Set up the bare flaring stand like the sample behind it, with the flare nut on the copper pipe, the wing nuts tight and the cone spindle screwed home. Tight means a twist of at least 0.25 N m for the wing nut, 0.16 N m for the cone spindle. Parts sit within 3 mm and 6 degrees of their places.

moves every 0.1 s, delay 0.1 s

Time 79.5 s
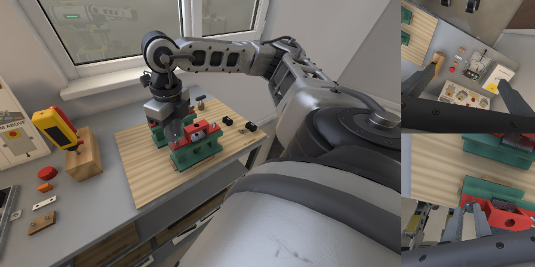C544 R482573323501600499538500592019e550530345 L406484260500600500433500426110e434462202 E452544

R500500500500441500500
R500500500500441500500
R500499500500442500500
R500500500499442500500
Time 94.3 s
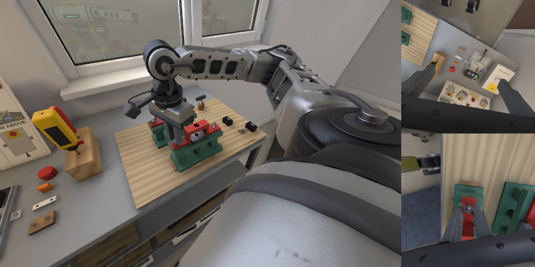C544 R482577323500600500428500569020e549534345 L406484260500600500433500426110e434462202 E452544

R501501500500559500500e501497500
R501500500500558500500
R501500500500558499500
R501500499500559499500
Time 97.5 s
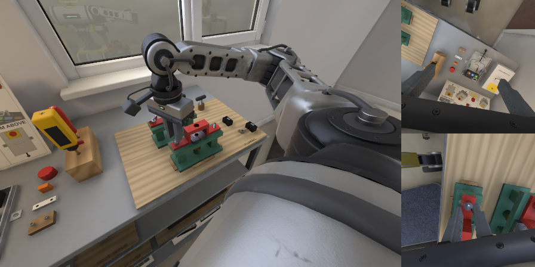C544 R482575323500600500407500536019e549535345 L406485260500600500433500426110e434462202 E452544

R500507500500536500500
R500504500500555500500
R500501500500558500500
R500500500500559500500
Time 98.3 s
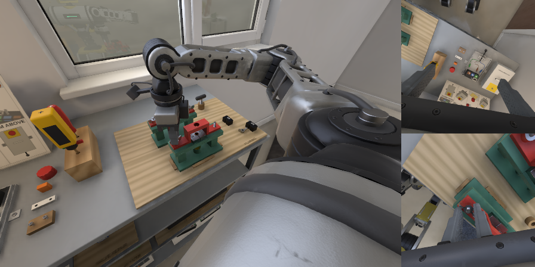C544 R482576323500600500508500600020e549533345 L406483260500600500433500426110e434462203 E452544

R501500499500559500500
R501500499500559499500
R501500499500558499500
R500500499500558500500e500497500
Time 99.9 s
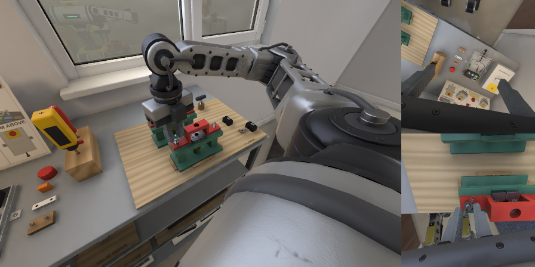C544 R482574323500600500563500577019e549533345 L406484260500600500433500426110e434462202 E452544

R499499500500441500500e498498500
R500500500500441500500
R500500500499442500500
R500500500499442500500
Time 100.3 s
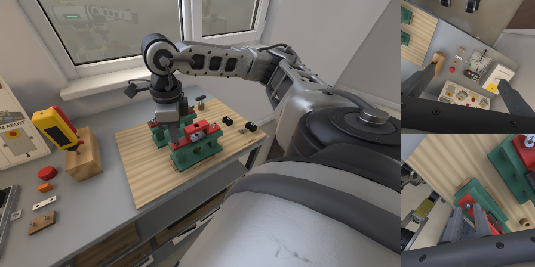C544 R482574323500600500479500598019e549534345 L406485260500600500433500426110e434462202 E452544

R500501500500441500500
R500503499500441500500
R500505499500449500500e501500500
R500506500500488500500
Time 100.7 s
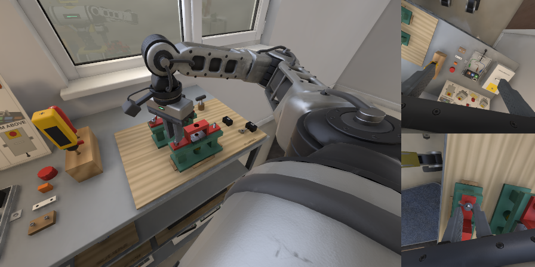C544 R482575323500600500411500545019e548535345 L406484260500600500433500426110e434462202 E452544

R500506501500530500500
R501505500500549500500
R500502500500552500500
R500500500500551500500
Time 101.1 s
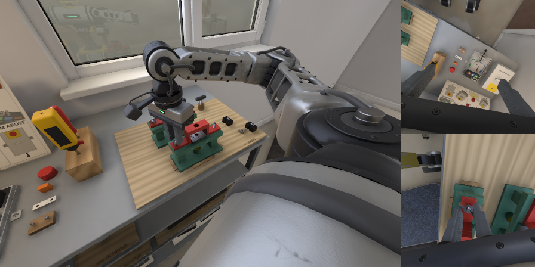C544 R482577323500600500423500564020e549535345 L406484260500600500433500426110e434462202 E452544

R500500500500551500500
R500500500500552500500e501496500
R500500500500552500500
R501500500501552500500
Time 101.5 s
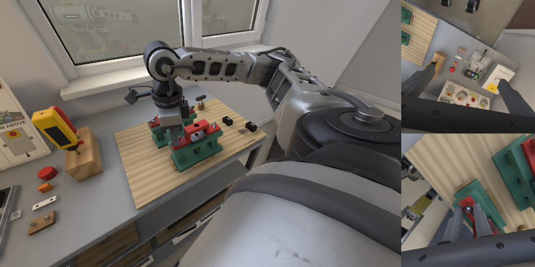C544 R482577323500600500501500600020e549535345 L406484260500600500433500426110e434462202 E452544

R501500500501551500500
R500500500500551500500
R500500500500550500500
R500500500500541499500
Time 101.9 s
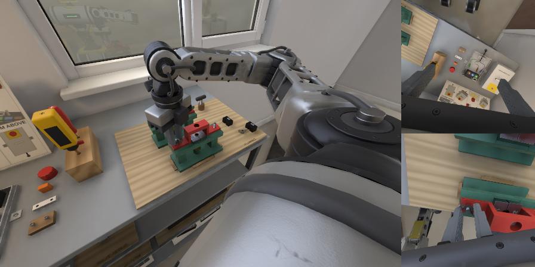C544 R482577323500600500564500577020e550535345 L406484260500600500433500426110e434462202 E452544

R500500500500530500500
R500500500500520500500
R500500500500514500500
hold
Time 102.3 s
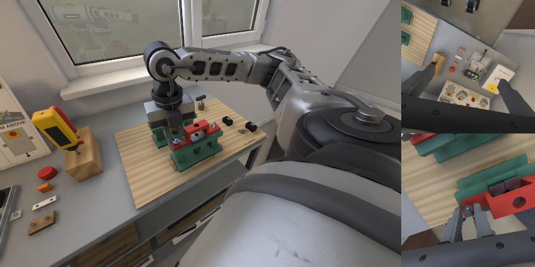C544 R482577323500600500592500539021e549535345 L406484260500600500433500426110e434462202 E452544

R500500499500503500500
hold
hold
R500498499499482500511e500496500
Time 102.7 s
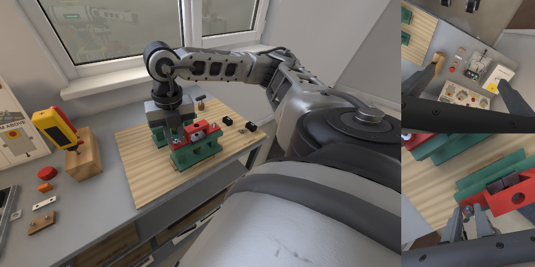C544 R482577323500600500594499533021e549535345 L406484260500600500433500426110e434462202 E452544

R500494500499465500500
R500485501500475500500
R503477502500491500500
R516474511500494500500
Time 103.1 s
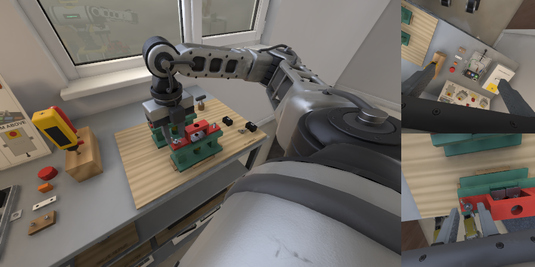C544 R482574323501600500578500562032e549533345 L406485260500600500433500426110e434462202 E452544

R532477520500490500500
R545485526500484500500
R553494529500480500500
R556500531500478500500
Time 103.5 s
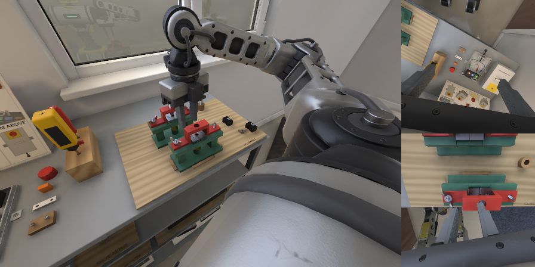C544 R498564332500600500564500577032e570530338 L406485260500600500433500426110e434462202 E452544

R554503531500476500500
R553502531500475499500
R554501532500474499500e535499468
R553505532500474500500
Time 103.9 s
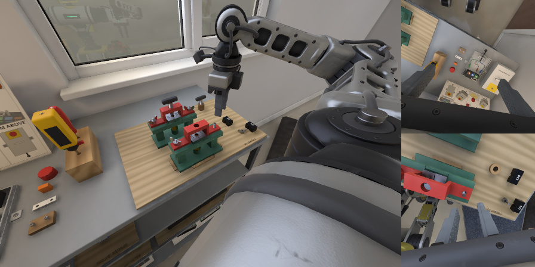C544 R519565344500600500538500593032e586528326 L406485260500600500433500426110e434462202 E452544

R549514530500475500500
R540532524501476500500e517498478
R529547517501478500500
R516550510500482500500
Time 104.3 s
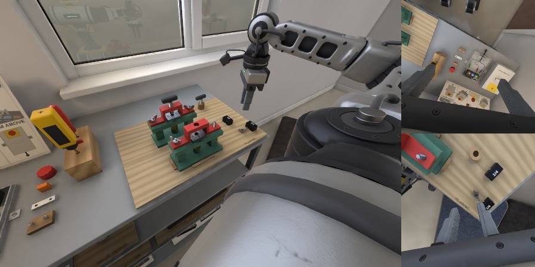C544 R542574358500600499497500600032e598527312 L406484260500600500433500426110e434462203 E452544

R507546504500486499500
R502534500501491500500
R500522499501496500500
R500511499
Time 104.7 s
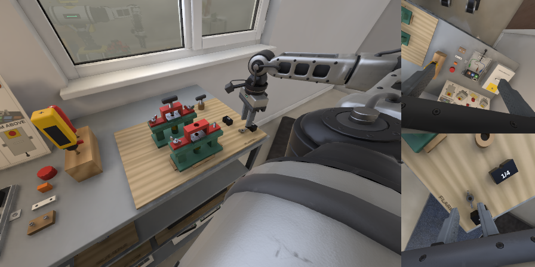C544 R545591360500600499479501598032e598526312 L406484260500600500433500426110e434462203 E452544

hold
hold
hold
hold
R499506502
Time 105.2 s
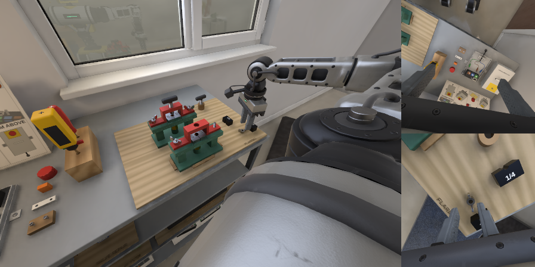C544 R545594359500600500478500598032e598526313 L406484260500600500433500426110e434462203 E452544

R498513504
R498517505
R498517504
R499514501
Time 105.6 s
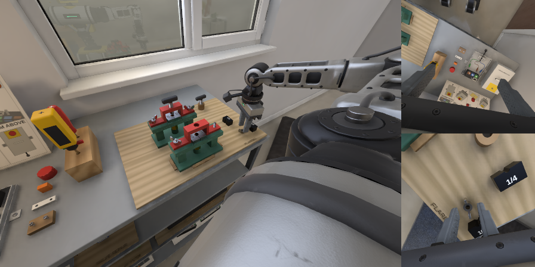C544 R544600361500600500479500598032e596526315 L406484260500600500433500426110e434462203 E452544

R500510499
R500505499500500501500
hold
hold
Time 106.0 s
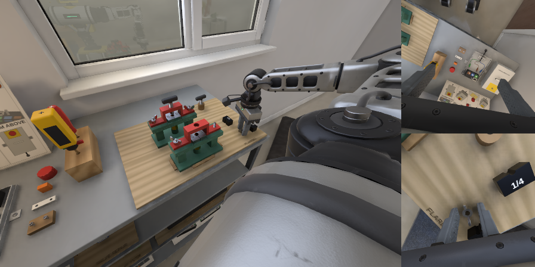C544 R544603361500600500478500598032e596526316 L406484260500600500433500426110e434462203 E452544

hold
R500500500500500500468
hold
hold
hold
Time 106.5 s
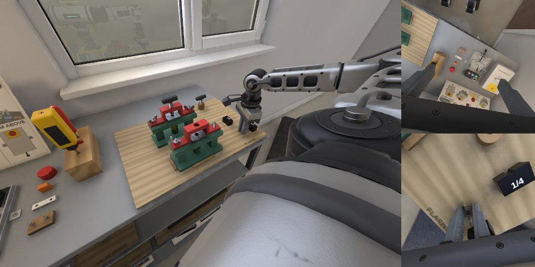C544 R544603361500600500478500598016e596526316 L406484260500600500433500426110e434462203 E452544

R500494499500497500500e502503498
R499483498500491500500
R494473496500480500500
R486467491500466500500
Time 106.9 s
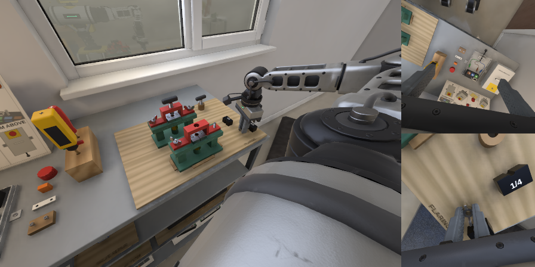C544 R544599360499600500468500595016e597527314 L406484260500600500433500426110e434462202 E452544

R480466488500456500500
R478469486500452500500
R477472486500451500500e493505509
R477473486500451499500
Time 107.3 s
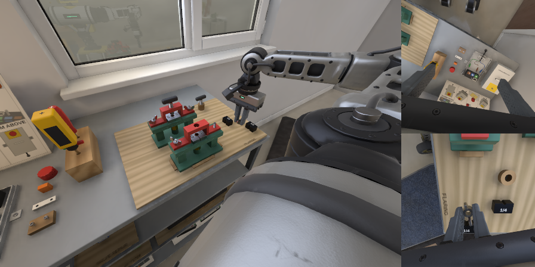C544 R535584355499600500416499554016e595528316 L406484260500600500433500426110e434463203 E452544

R476473486500451500500
R476473486500451500500
R475473485500451500500
R472473484500451500500
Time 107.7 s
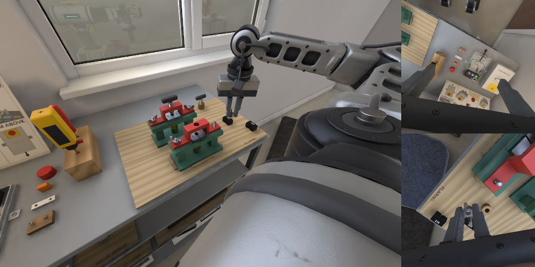C544 R526573350500600501400500491016e591528321 L406483260500600500433500426110e434462203 E452544

R473484484500458499500
R479503487499469499500
R487516492499481500500
R494519497500492501500
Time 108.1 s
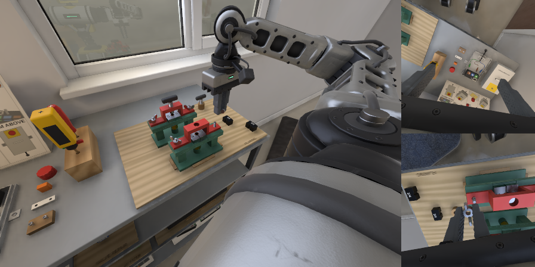C544 R515566343501600500425500434016e583529329 L406484260500600500433500426110e434462203 E452544

R498514499
R500507500
hold
hold
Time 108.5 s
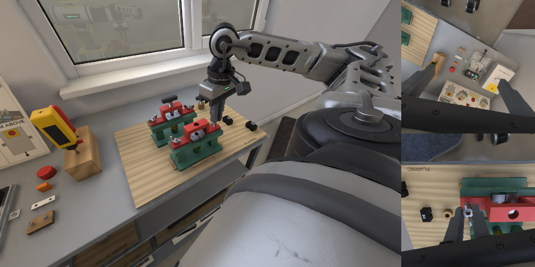C544 R513573342500600500430500429016e583529329 L406483260500600500433500426110e434462203 E452544

hold
R500500501
R499502501500500499500
R498505501
R498506501
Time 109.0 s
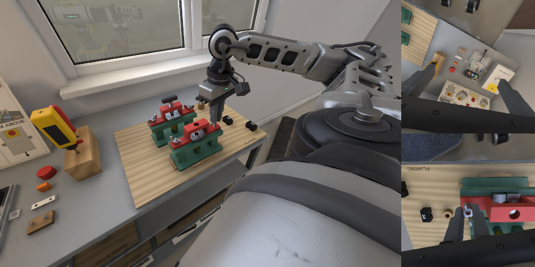C544 R512574342501600500429500429016e582530330 L406483260500600500433500426110e434462203 E452544

R499505500
R500505500
R500507500
R500507500
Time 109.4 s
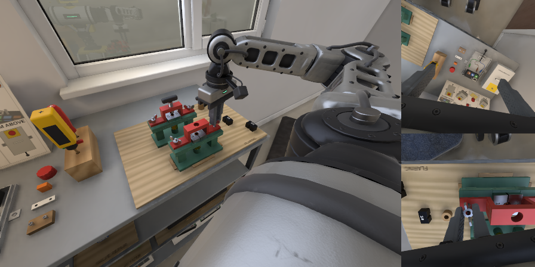C544 R512576342501600500429500429016e583530330 L406483260500600500433500426110e434462203 E452544

R500506499
R500505500
R500504500
hold
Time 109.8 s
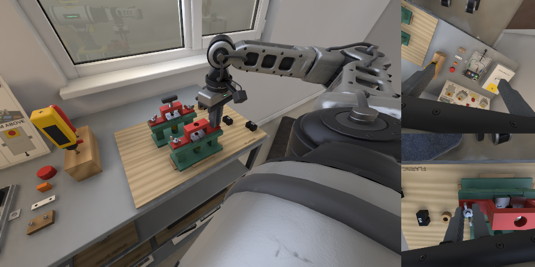C544 R512578342501600500429500429016e583530330 L406483260500600500433500426110e434462203 E452544

R500500501
R500500500
hold
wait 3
R500501500500524500500
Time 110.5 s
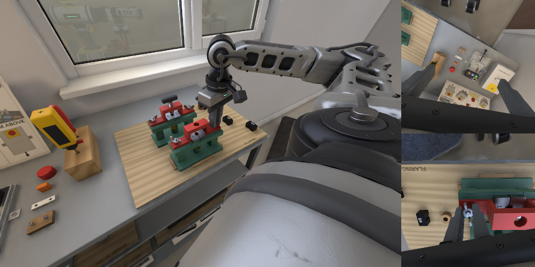C544 R512578342501600500429500429016e583530329 L406483260500600500433500426110e434462203 E452544

R499502500500549500500
R499502500500557500500
R499502501500557500500
R499502501500557500500
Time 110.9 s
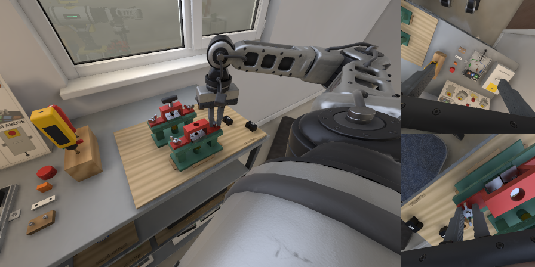C544 R512578342501600500400501501016e582530330 L406483260500600500433500426110e434462203 E452544

R499502501500558500500
R499502501500558500500
R499502501500557500500
R499502501500557500500
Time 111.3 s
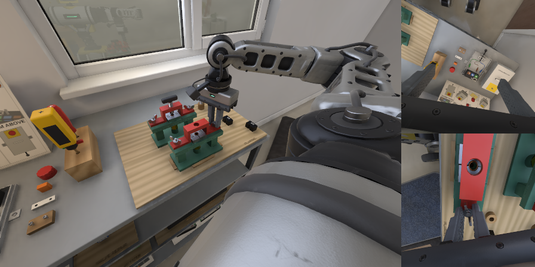C544 R512578343500600499436501577016e582530330 L406483260500600500433500426110e434462203 E452544

R499502501500558500500
R500502501500558500500
R500502501500558500500
R500502501500557500500
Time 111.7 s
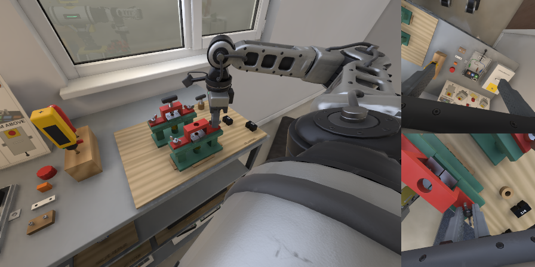C544 R512578343500600500519500598016e583530329 L406483260500600500433500426110e434462203 E452544

R500502501500557500500
R500502501500558500500
R500502502500558500500
R500502501500558500500
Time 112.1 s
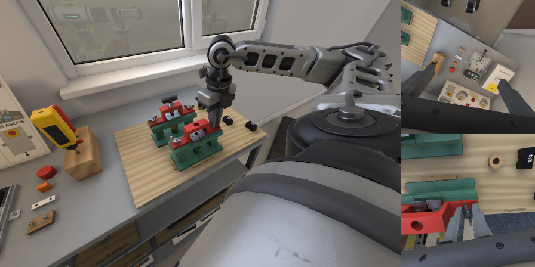C544 R512578343499600500582500558016e583530329 L406483260500600500433500426110e434462203 E452544

R500502501500558500500
R500502501500557500500
R500502501500553500500
R500502501500533500500
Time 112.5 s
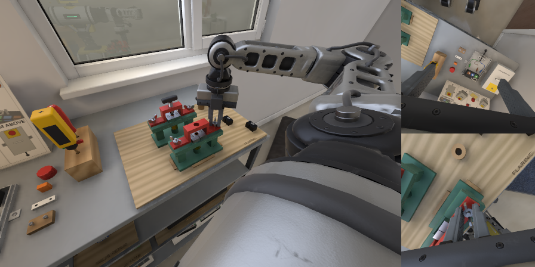C544 R512578343500600500597500476016e583530329 L406483260500600500433500426110e434462203 E452544

R500502501500512500500
hold
hold
R500500500
hold
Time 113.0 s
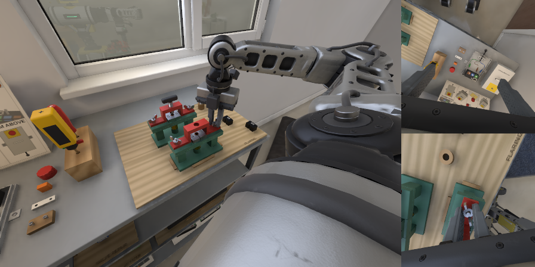C544 R512578343500600500590500457016e583530329 L406483260500600500433500426110e434462203 E452544

hold
hold
R500500501500500500514
R500500500500500500504
